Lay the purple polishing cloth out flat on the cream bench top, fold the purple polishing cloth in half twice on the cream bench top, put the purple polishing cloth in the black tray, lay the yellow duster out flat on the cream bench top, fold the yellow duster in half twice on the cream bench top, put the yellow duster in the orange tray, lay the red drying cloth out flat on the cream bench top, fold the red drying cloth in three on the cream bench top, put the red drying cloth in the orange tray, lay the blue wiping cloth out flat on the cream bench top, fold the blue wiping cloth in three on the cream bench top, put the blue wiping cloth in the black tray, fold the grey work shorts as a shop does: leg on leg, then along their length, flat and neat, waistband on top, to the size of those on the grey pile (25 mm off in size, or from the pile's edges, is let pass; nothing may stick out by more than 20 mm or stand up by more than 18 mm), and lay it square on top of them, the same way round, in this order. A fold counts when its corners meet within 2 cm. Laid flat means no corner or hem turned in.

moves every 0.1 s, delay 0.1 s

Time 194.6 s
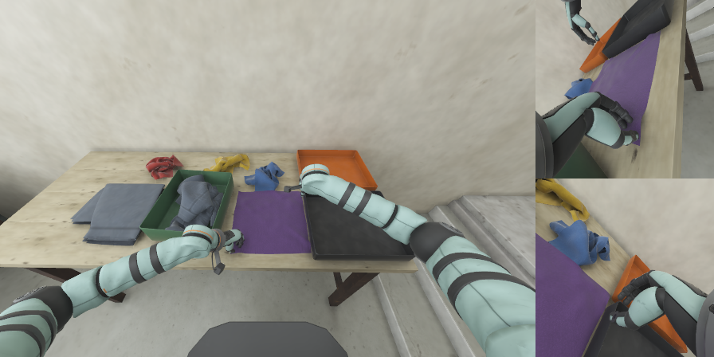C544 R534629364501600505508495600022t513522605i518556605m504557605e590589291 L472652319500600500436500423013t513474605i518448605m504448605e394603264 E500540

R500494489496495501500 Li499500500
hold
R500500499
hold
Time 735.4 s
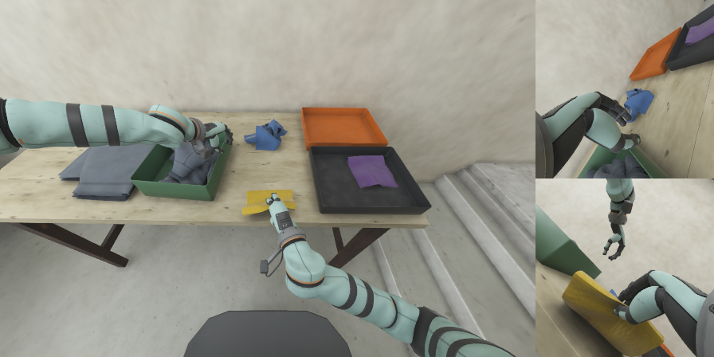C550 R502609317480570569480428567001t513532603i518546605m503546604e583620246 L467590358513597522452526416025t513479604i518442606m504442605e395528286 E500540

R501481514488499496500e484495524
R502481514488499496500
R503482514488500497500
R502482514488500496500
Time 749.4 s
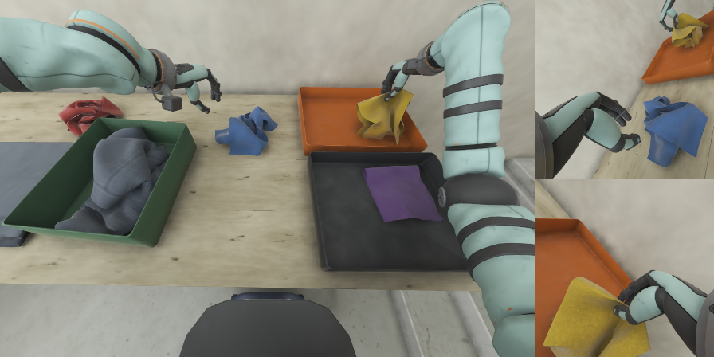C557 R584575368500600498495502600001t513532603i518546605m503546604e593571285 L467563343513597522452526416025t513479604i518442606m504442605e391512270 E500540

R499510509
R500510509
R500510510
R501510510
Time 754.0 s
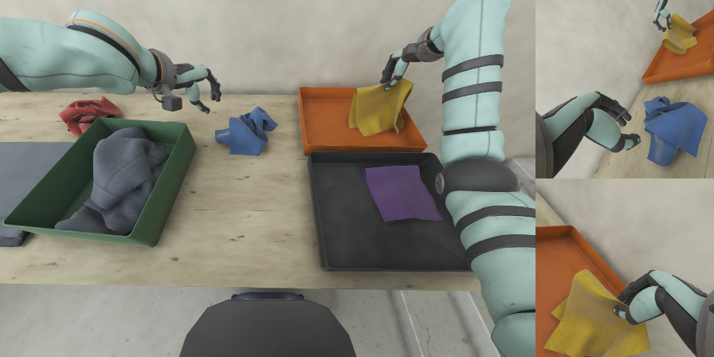C557 R583569372501600498496502600001t513532603i518546605m503546604e589566289 L467563343513597522452526416025t513479604i518442606m504442605e391512270 E500540

R492481486
R490481486500499500500
R488482486
R487482486500499500500
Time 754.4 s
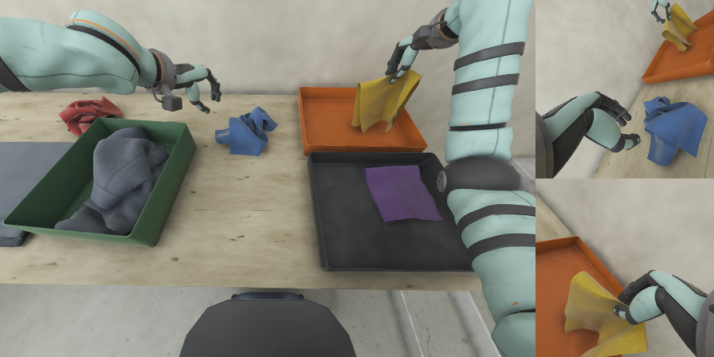C557 R580560366501600498495502600001t513532603i518546605m503546604e589565289 L467563343513597522452526416025t513479604i518442606m504442605e391512270 E500540

R486482486500499500500
R486482486500499500500
R486482486500499500500
R482486485500498501500
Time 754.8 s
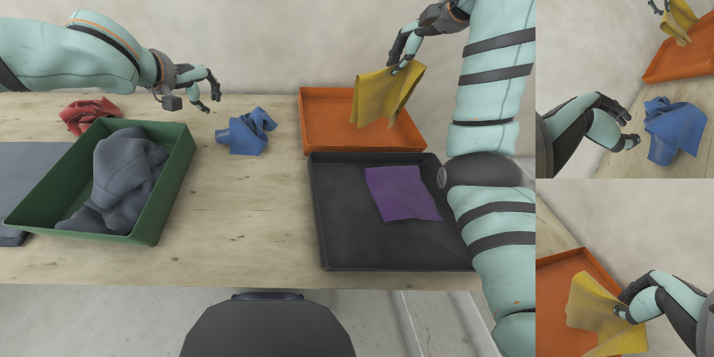C557 R573552360501600499493501600001t513532603i518546605m503546604e588563290 L467563343513597522452526416025t513479604i518442606m504442605e391512270 E500540

R479490485
R476494485500499500500e508492498
R473497485500498500500e514488496
R473498484
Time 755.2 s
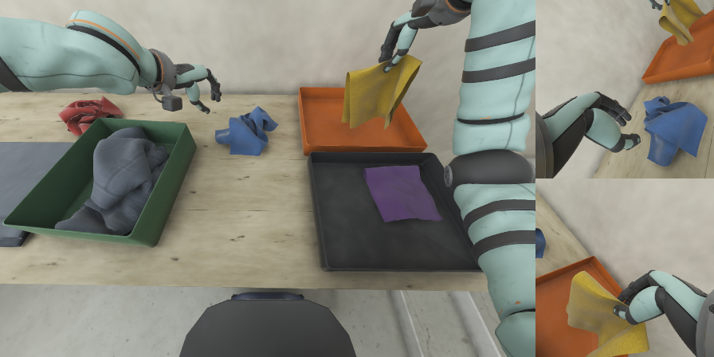C557 R564548354501600500491500600001t513532603i518546605m503546604e589561290 L467563343513597522452526416025t513479604i518442606m504442605e391512270 E500540

R472498484499498501500e506489500
R472498484
R473497485500499501500
R473497485500498501500
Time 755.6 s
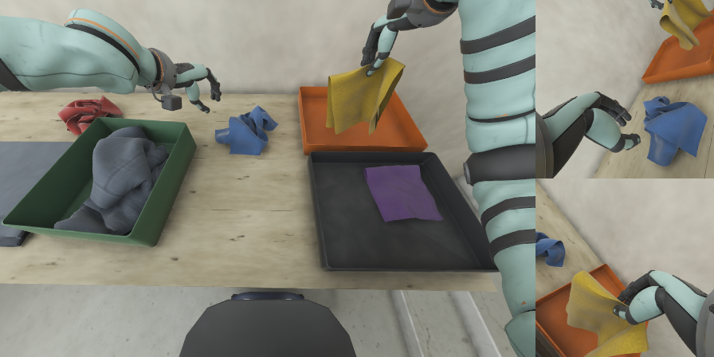C558 R551547347501600499489501599001t513532603i518546605m503546604e593555289 L467563343513597522452526416025t513479604i518442606m504442605e391512270 E500540

R473497484
R473498484500498501500
R474498485
R479499488499499500500
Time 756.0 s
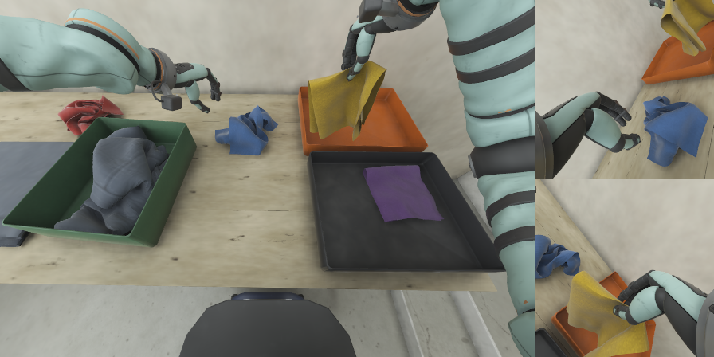C557 R539546341501600500486500599001t513532603i518546605m503546604e592551291 L467563343513597522452526416025t513479604i518442606m504442605e391512270 E500540

R485499492499499500500
R492499495
hold
hold
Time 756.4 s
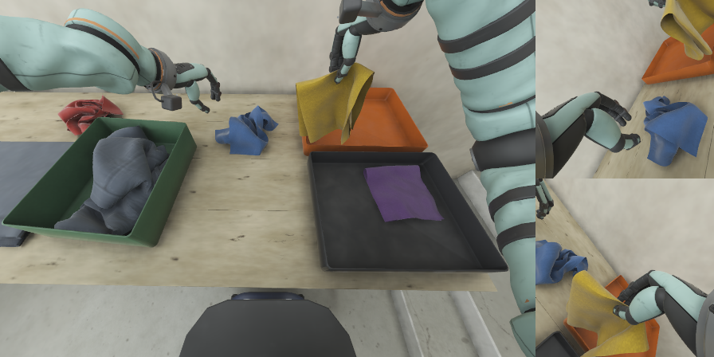C558 R533545338501600499486501599001t513532603i518546605m503546604e590547292 L467563343513597522452526416025t513479604i518442606m504442605e391512270 E500540

hold
hold
hold
R501501500
hold
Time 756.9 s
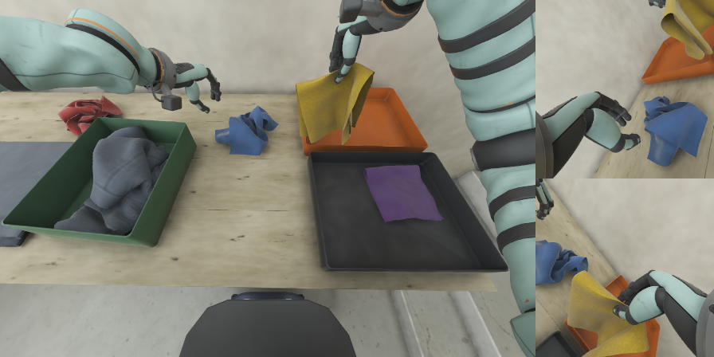C558 R534545338501600499486501599001t513532603i518546605m503546604e590547292 L467563343513597522452526416025t513479604i518442606m504442605e391512270 E500540

hold
R500500499
hold
hold
hold
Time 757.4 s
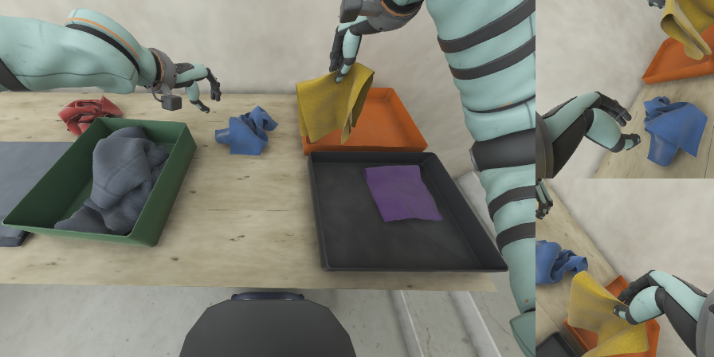C558 R534545339501600499486501599001t513532603i518546605m503546604e590548292 L467563343513597522452526416025t513479604i518442606m504442605e391512270 E500540

hold
R495501498 L497500498
R490501496t500506498 L494498497
R484501493t500504499i500496499m501498500 L490496497500501500500
R480501492t500503499m501499500e487498505 L487495496
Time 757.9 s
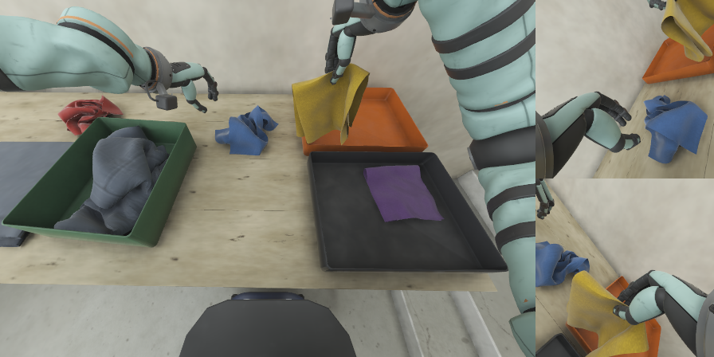C558 R531545338501600499486501599001t513532603i518546605m503546604e589547292 L465562342513597522452526416025t513479604i518442606m504442605e390512269 E500540

R478501492i500497499 L486494495500501500500
R478500492501499501500t500503499 L486494495500501500500
R478500493 L486495495500501500500
R479500493t500503499 L487496496500501500500
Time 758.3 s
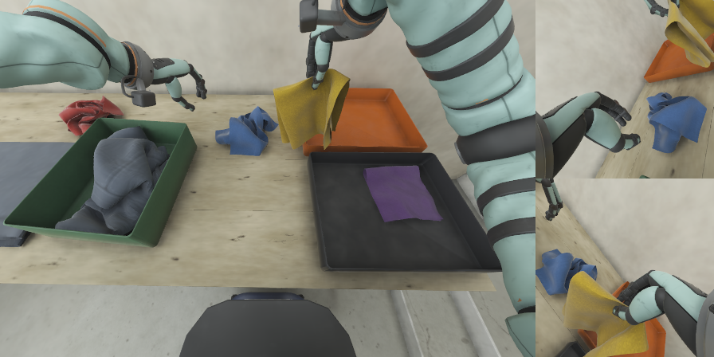C557 R521546335500600500485500599002t513532604i518546605m504546605e584545295 L458559341513597522450526417025t513479604i518442606m504442605e386512264 E500540

R482500494 L490497496500501500500
R488500495t500502500 L493497497
R494500497 L496498498
Re496503501
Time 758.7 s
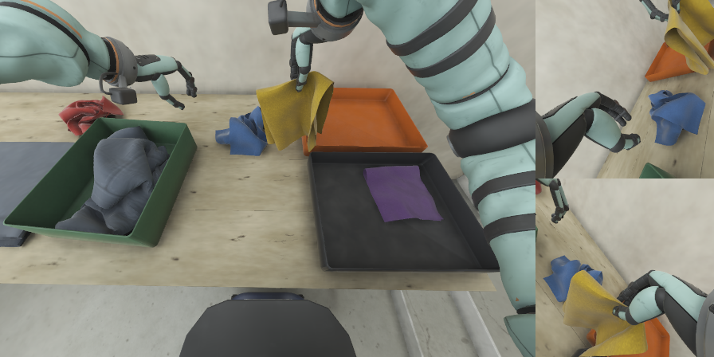C557 R514546333500600500485500599002t513531604i518545605m504546605e579542296 L454558340514597522449526418025t513479604i518442606m504442605e383513260 E500540

Rt500503499
hold
hold
hold
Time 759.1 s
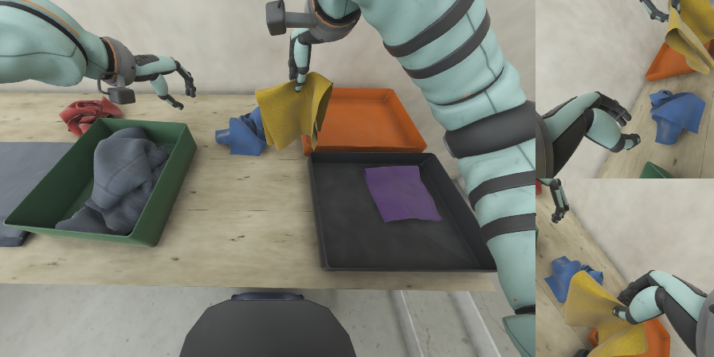C557 R514546333500600500485500599002t513531604i518545605m504546605e578543296 L454558340514597522449526418025t513479604i518442606m504442605e383513260 E500540

hold
L502501499
hold
hold
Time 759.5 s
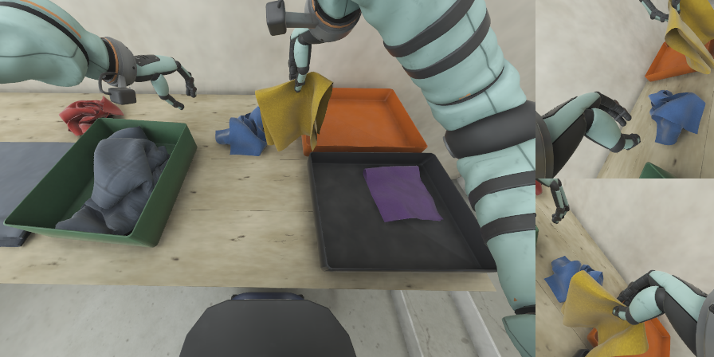C557 R514546333500600500485500599002t513531604i518545605m504546605e578543296 L454558340514597522449526418025t513479604i518442606m504442605e383513260 E500540

hold
B499500500
B492503500
B479507500
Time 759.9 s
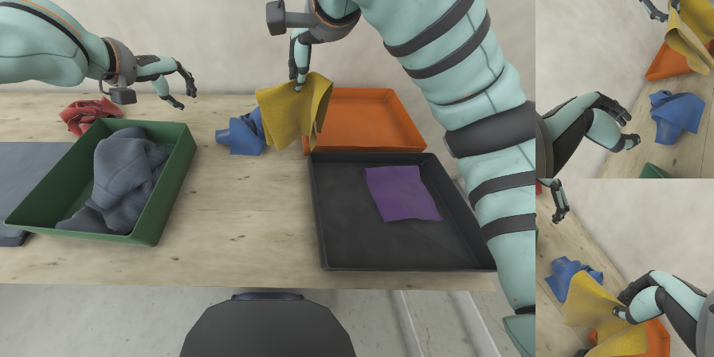C557 R514546333500600499485500599002t513531604i518545605m504546605e578543296 L454558340513597522449526418025t513479604i518442606m504442605e383513260 E500540

B466511500
B455514500
B448517500
B445518500
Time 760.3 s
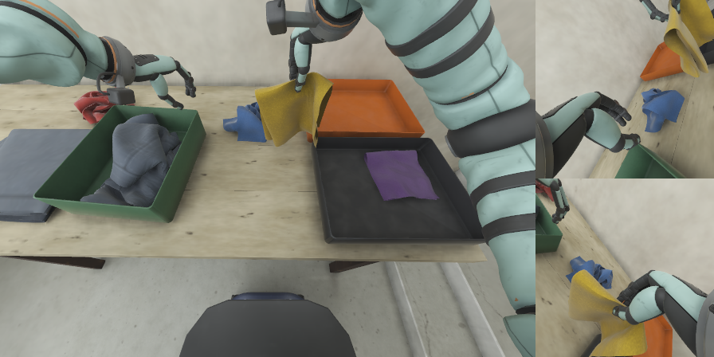C557 R514546333500600500485500599002t513531604i518545605m504546605e579543299 L454558339514597522449526418025t513479604i518442606m504442605e384513263 E500540

B447517500
B451515500
B460513500
B472510500
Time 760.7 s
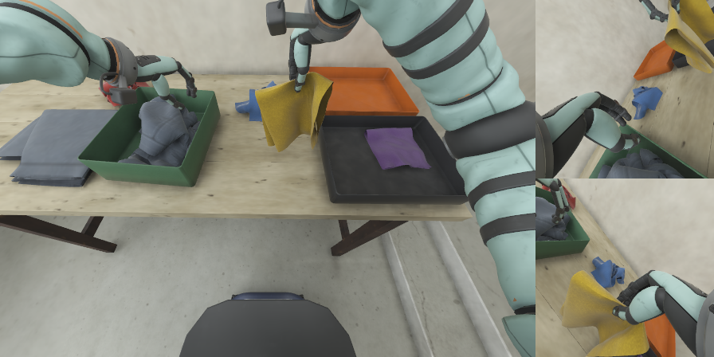C557 R514546333500600500485500599002t513531604i518545605m504546605e579544299 L454558340514597522449526418025t513479604i518442606m504442605e384513264 E500540

B485505500
hold
hold
hold
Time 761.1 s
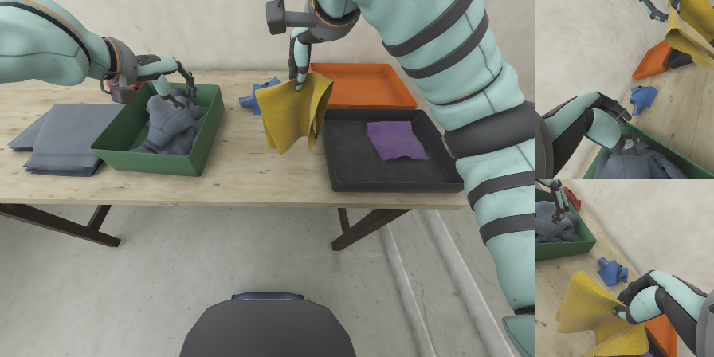C557 R514546334500600500485500599002t513531604i518545605m504546605e578543297 L454558340514597522449526418025t513479604i518442606m504442605e383513261 E500540

hold
hold
hold
hold
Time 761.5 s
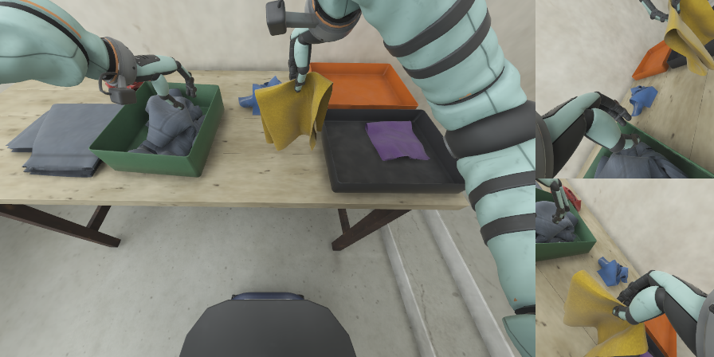C557 R514546333500600500485500599002t513531604i518545605m504546605e578543297 L454558340514597522449526418025t513479604i518442606m504442605e383513261 E500540

hold
R500501499 L500501499
Re499501498 Le502496501
R501502499e498502495 L501502499e503491502
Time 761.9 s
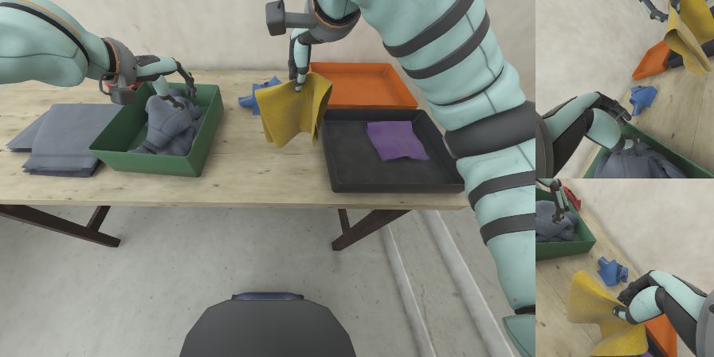C557 R514546333500600500485500599002t513531604i518545605m504546605e578543296 L454558340514597522449526418025t513479604i518442606m504442605e383513260 E500540

Re497502493 Le504487502
Re497502492 Le505486502
Re497501490 Le505485502
R500502499e496500489 Le505484502
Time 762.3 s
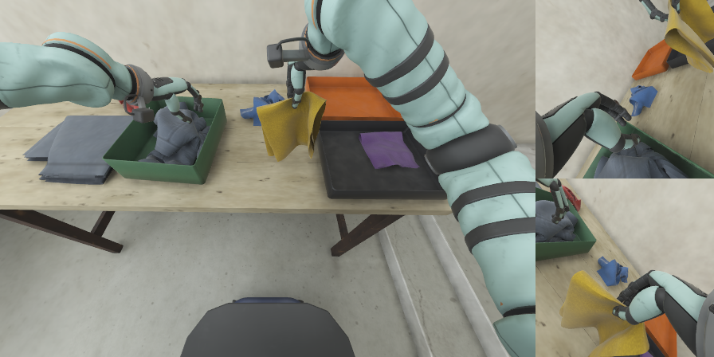C555 R514555338500600500485500599002t513531604i518545605m504546605e578552299 L454567345514597522449526418025t513479604i518442606m504442605e384517266 E500540

Re497499488 L500501499e505484502
R500502498e497498488 Le505486503
R500500499e497497489 L500501499e504488502
Re498496491 L501501498e504490502
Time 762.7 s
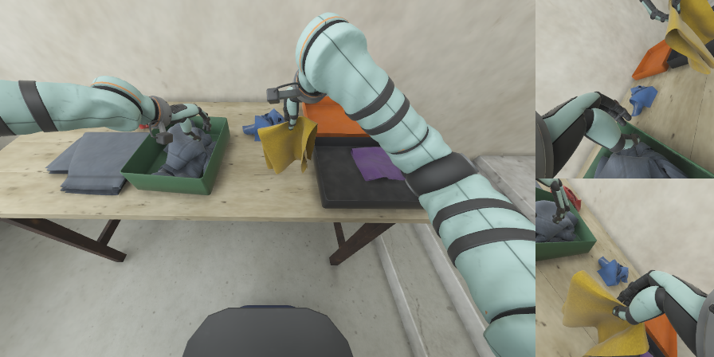C552 R514567344500600500485500599002t513531604i518545605m504546605e576563300 L454579351514597522449526418025t513479604i518442606m504442605e386522273 E500540

R501500499e499496492 L501500499e503492502
hold
Re499498497 Le501496500
hold
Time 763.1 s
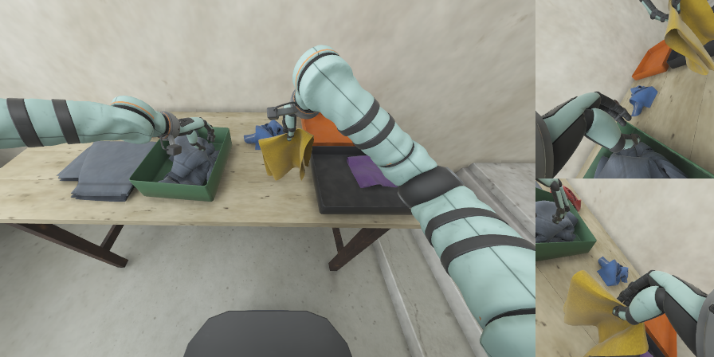C550 R514573348500600499485501599002t513531604i518545605m504546605e576568300 L454585355514597522449526418025t513479604i518442606m504442605e387524277 E500540

hold
hold
hold
hold
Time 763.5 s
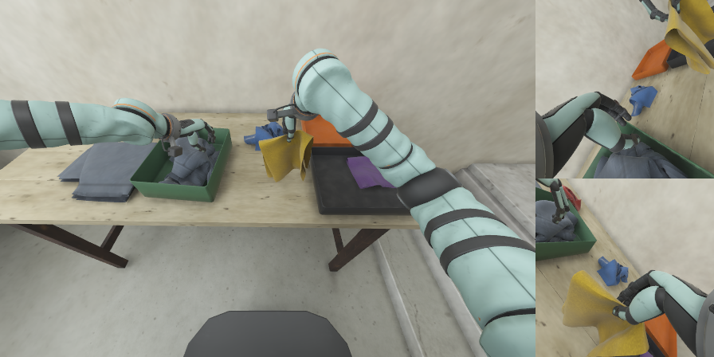C550 R514573348500600500485500599002t513531604i518545605m504546605e576568299 L454585355514597522449526418025t513479604i518442606m504442605e388525277 E500540

hold
hold
hold
hold
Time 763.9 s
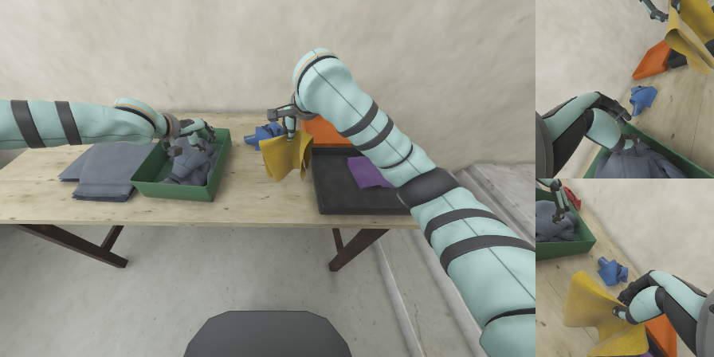C550 R514573348500600500485500599002t513531604i518545605m504546605e576568299 L454585355514597522449526418025t513479604i518442606m504442605e388524277 E500540

hold
hold
hold
hold
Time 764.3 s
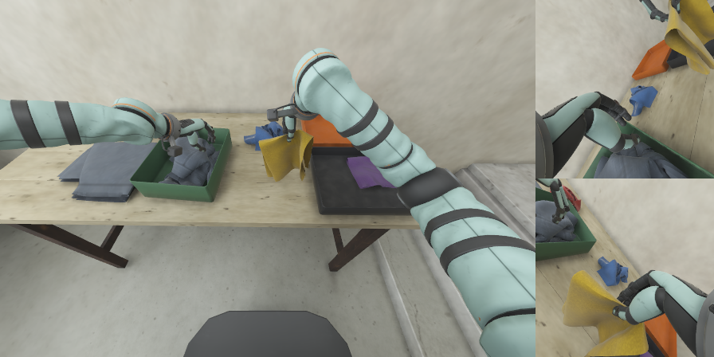C550 R514573348500600500485500599002t513531604i518545605m504546605e576568299 L454585355514597522449526418025t513479604i518442606m504442605e388524277 E500540

hold
hold
hold
R499502493501500500500t500504499 L501500497t500503500i500497500m500497500
R497503487t500505498i499496499m500498499 L501501495500501500500t500508500i500492500m500491500
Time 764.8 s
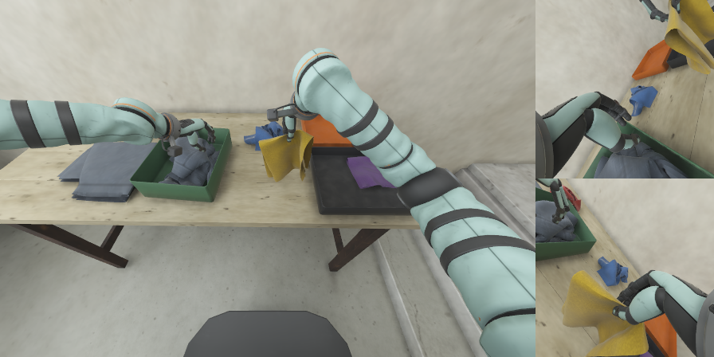C550 R514573348500600500485500599002t513531604i518545605m504546605e576568299 L454585355514597522449526418025t513479604i518442606m504442605e388524277 E500540

R496504481501500500500 L501501492501501500500t500514500i500487500m500486500
R494505476502500500500 L501501490501501500500t500517500i500484500m500484500
R493506474502500500500 L501502490501502500500t500518500i500483500m500483500
R494506474502500500500 L502502490t500514500i500486500m500486500
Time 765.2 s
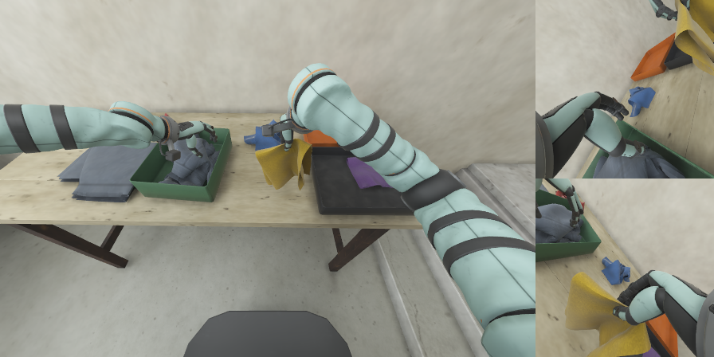C550 R511575339500600503485497599001t513531604i517545605m504545605e578569299 L454586352514596523448527419056t513495605i518426606m504426605e386525275 E500540

R494506475502500501500e502501499 L502502491500502499500t500509500
R494506475502500500500 L502502491
R493506475501500500500 L501502491501502500500
R492507475501500500500 L501502490501502500500
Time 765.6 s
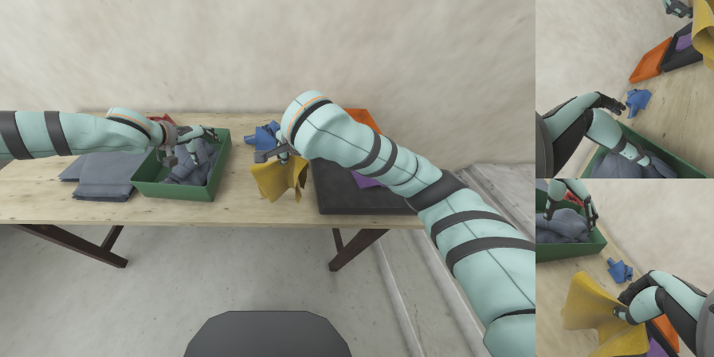C550 R508578328500600507485493599001t513531604i517545605m504545605e579569298 L455586348515596523446528420079t513507604i518415605m504415605e384526273 E500540

R492509475501500500500 L502502490501502499500
R493510476 L502503491
R493510477500500500500e498487504 L502504491501502500500
R493511477501500501500 L502504491501502499500
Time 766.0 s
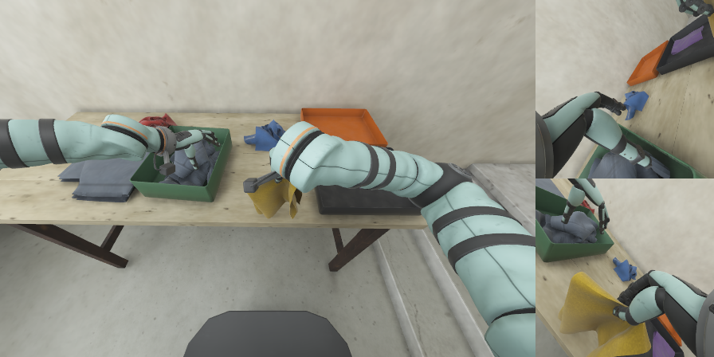C550 R505582318499600508485492599001t513531604i517545605m504545605e579566300 L455587345516596524444529422079t513507604i518415606m504415605e382527272 E500540

R493510476 L503503490501502499500
R493510477501500500500e493484505 L502503489
R495513481e494484504 L502503489501502499500
R497515485499500500500 L502504489
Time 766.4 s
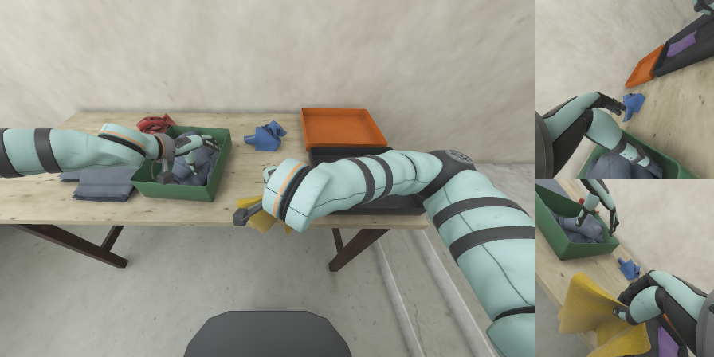C550 R502587308499599511485489598001t513531604i517545605m504545605e576560301 L456588341518595525443531424079t513507604i518415606m504415605e381529270 E500540

R499518490 L502504489501501499500
R500521494498500500500 L502504490501501499500
R501522495498500500500 L503504489501502499500
R501521495 L503504489
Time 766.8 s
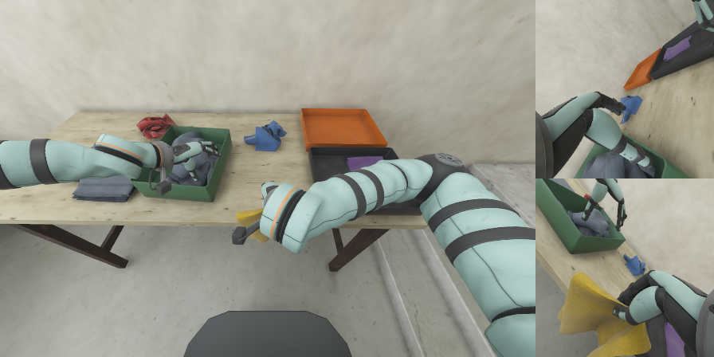C550 R501595305499600509485491599001t513531604i517545605m504545605e575562301 L457590336520594526441533426079t513507604i518415606m504415605e379531267 E500540

R501521496499500500500 L502504489501501499500
R501521498498500500500e502522493 L502504490501502499500
R500520499498500500500 L502504491
R500519500498500500500 L501504492501501500500
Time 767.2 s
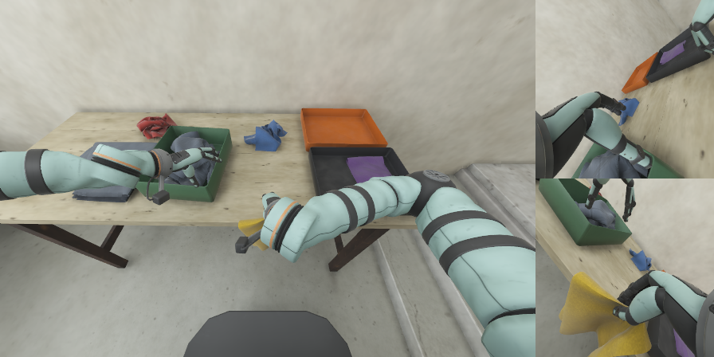C550 R501604304499600506485494599001t513531604i517545605m504545605e576571299 L458591332522594527440535428079t513507604i518415606m504415605e377533265 E500540

R501519500498499500500 L502504492501501499500
R500518500498499499500 L502503492501501499500
R500517501498500499500 L502503492501502499500
R501517501498500500500 L502504492
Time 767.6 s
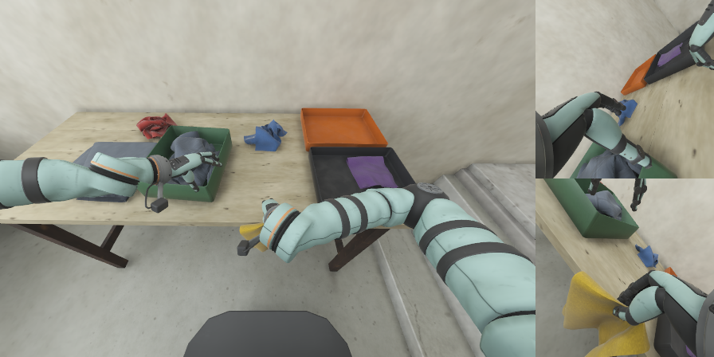C550 R501612304500600503485498599001t513531604i517545605m504545605e577577296 L458592329523593528439536429079t513507604i518415606m504415605e376535264 E500540

R501515503498500500500e503513493 L501504492501501500500
R501513505498500500500 L501504493501501500500
R500509506 L502503495501500499500
R500505509499500500500 L501503496501500499500
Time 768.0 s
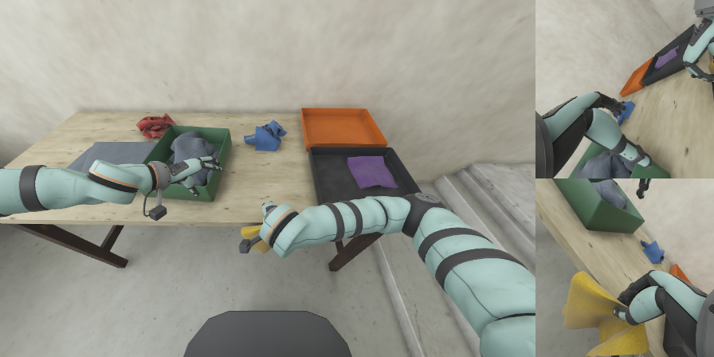C550 R501618306501600499485501599001t513531604i517545605m504545605e578582293 L459594326525593529439538431079t513507604i518415606m504415605e375536262 E500540

R500503510 L501503496
R500503510499500500500 L501502496
R500503510498500500500 L500502496501500500500
R501503510 L500503496501500499500
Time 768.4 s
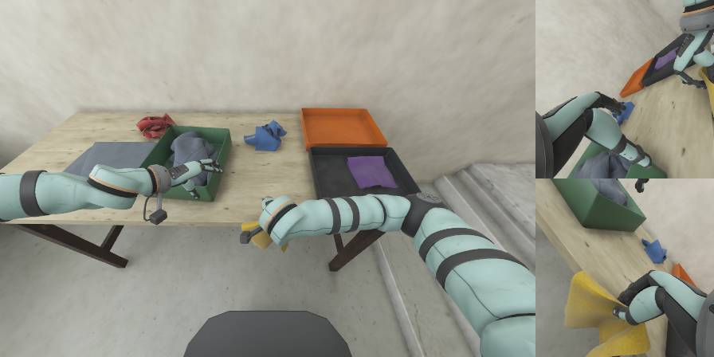C550 R501619310501600497485503599001t513531604i517545605m504545605e578582293 L459595325525592530439539431079t513507604i518415606m504415605e374538261 E500540

R501503510499500500500 L501503496
R500503509499500500500 L501502496
R500503509499500500500 L501502495501500500500
R501503509499500500500 L500502495
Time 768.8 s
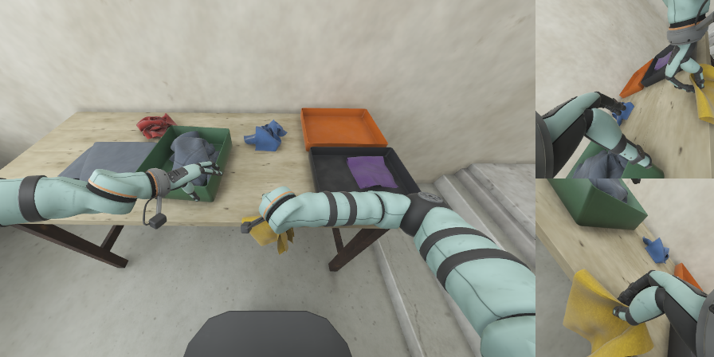C550 R501620315501600495485505599001t513531604i517545605m504545605e579582294 L459595324526592530439540431079t513507604i518415606m504415605e373539260 E500540

R501503508 L500502497
R500502505499500500500 L501502498
R500501502
L501501498500500499500
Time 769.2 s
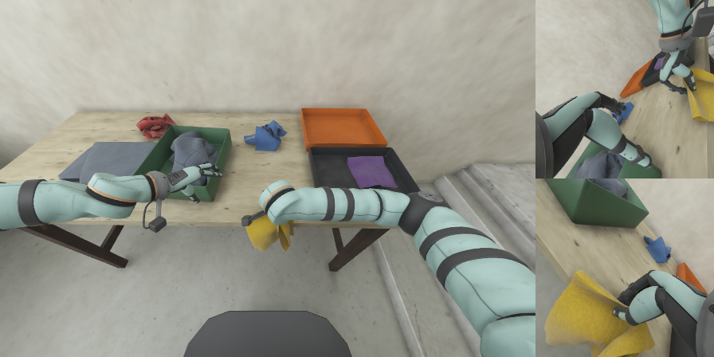C550 R501621318501600493485508599002t513531604i517545605m504546605e578581294 L459596323526591531439540432079t513507604i518415606m504415605e373540260 E500540

hold
hold
hold
hold
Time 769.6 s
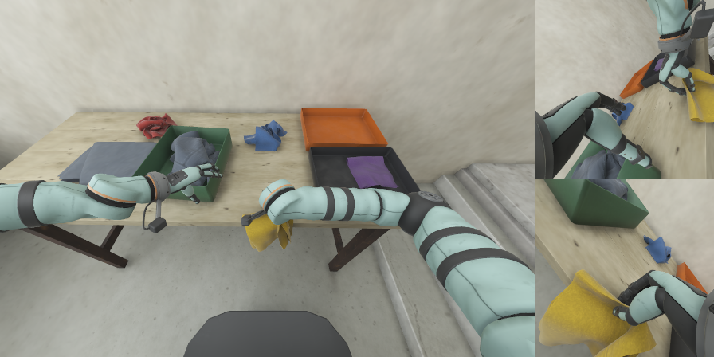C550 R501621318501600493485507599002t513531604i517545605m504546605e578581294 L459596322527591531440541432079t513507604i518415606m504415605e373540260 E500540

hold
hold
hold
hold
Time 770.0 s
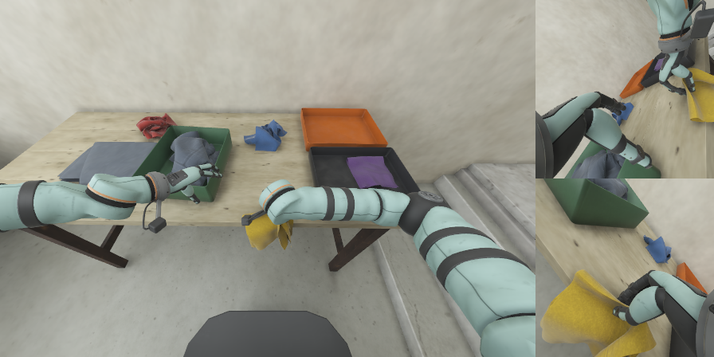C550 R501621318501600493485507599002t513531604i517545605m504546605e578581294 L459596322527591531440541432079t513507604i518415606m504415605e373540259 E500540

hold
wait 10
R500501501500499501500
R500502502499498502500
R500503503497496503500
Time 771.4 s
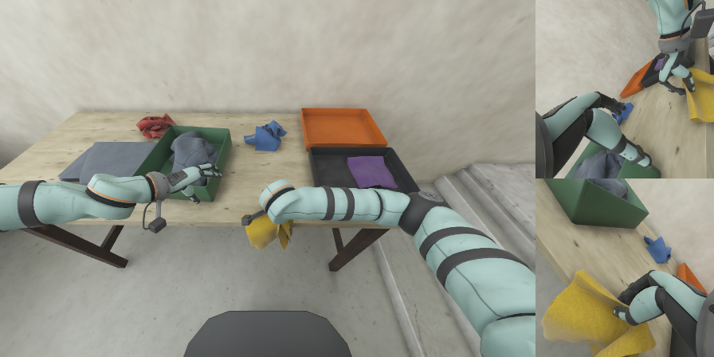C550 R500621319501600493484507598002t513531604i517545605m504546605e579582294 L459596322527591531440541432079t513507604i518415606m504415605e373540260 E500540

R500503504496495504500
R499502504497494504500
R499502504497494504500
R498503504496494505500
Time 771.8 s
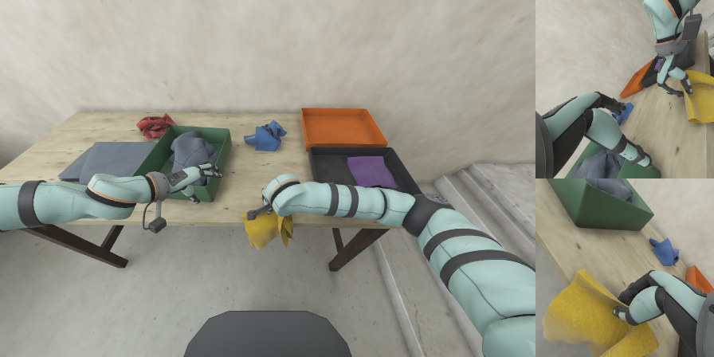C550 R500622320497599488476511597002t513531604i517545605m504546605e581582293 L459596322527591531440541432079t513507604i518415606m504415605e373540259 E500540

R498502504497494505500
R498502505497495504500
R498502506497496504500
R497502506498496504500
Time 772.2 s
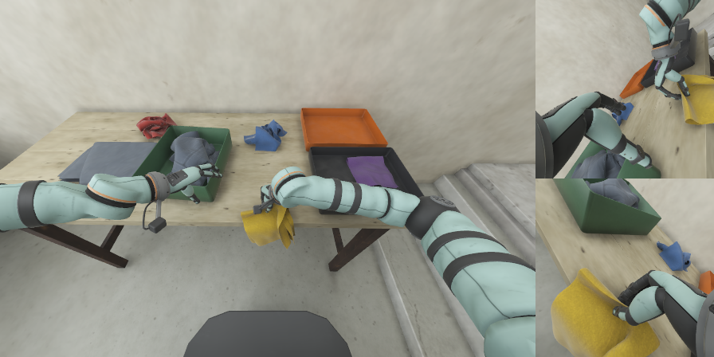C550 R499623322492598482467515593002t513531604i517545605m504545605e583582292 L459596322527591531440541432079t513507604i518415606m504415605e373540260 E500540

R497502506498496503500
R497502506497496503500
R497501506498497504500
R498501505498497503500
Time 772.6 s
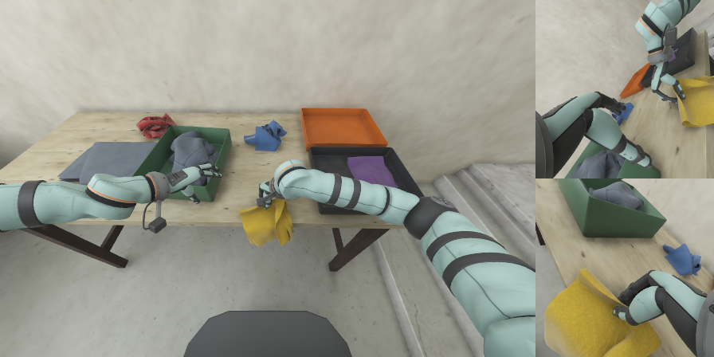C550 R497623325488597477461517590002t513531604i517545605m504545605e583583292 L459596322527591531440541432079t513507604i518415606m504415605e373540259 E500540

R499502503499498502500
R500501501500499501500
hold
hold
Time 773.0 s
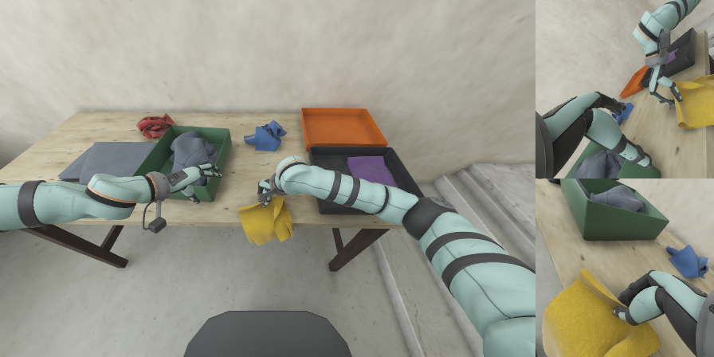C550 R496624327486596474457517589002t513531604i517545605m504545605e583583292 L459596322527591531440541432079t513507604i518415606m504415605e373540259 E500540

hold
hold
hold
hold
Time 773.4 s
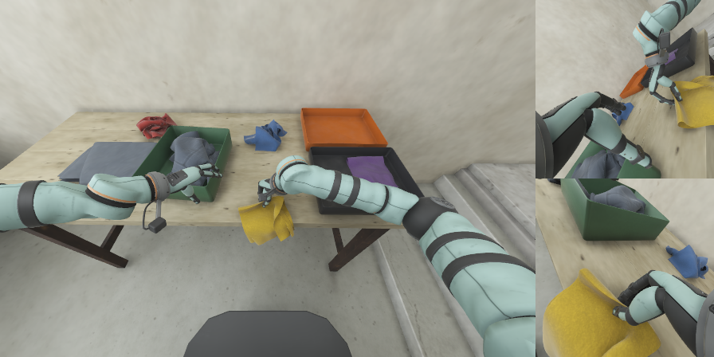C550 R496623327486596475457517589002t513531604i517545605m504545605e583583292 L459596322527591531440541432079t513507604i518415606m504415605e373540259 E500540

Rt500506499
hold
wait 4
L503502499499498500500t500496500i500501500m500503500
L506504498496496500500t500491500i500507500m500509500
